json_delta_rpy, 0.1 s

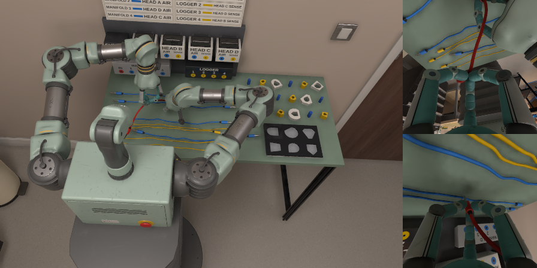R 520 -81 910, 45 30 -84, 8 93 37, 9, tips 0 -15 147, 9 5 145, -11 6 146. L 427 -8 1036, -22 0 -97, 16 -99 -3, 1, tips 0 6 134, 10 -7 133, -7 -3 134. Base. Camera -339 -192 2035, 53 -2 -85, 3 -100 5

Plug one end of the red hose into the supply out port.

{"right": {"position": {"x": 1.1, "y": 7.8, "z": 9.5}, "rotation": {"roll": -2.2, "pitch": -2.8, "yaw": 1.3}, "grip": 0.00}, "left": {"position": {"x": 2.1, "y": 9.2, "z": 1.8}, "rotation": {"roll": -1.3, "pitch": -1.1, "yaw": -0.6}, "grip": 0.00}}
